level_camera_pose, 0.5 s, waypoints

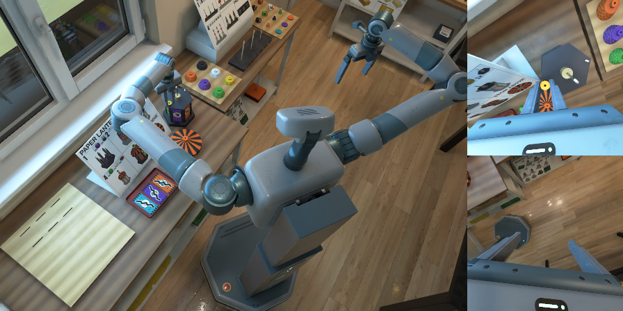R 583 1015 984, 0 100 0, 91 0 42, 128. L -187 1311 1021, 0 100 0, 79 0 62, 23. Base. Camera 1490, 8 87 49, 100 -9 0
R646754496500600500591500542128 L453828505500600500579500562023 B500500500

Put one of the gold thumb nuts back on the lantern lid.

L453831505500600500579500561000
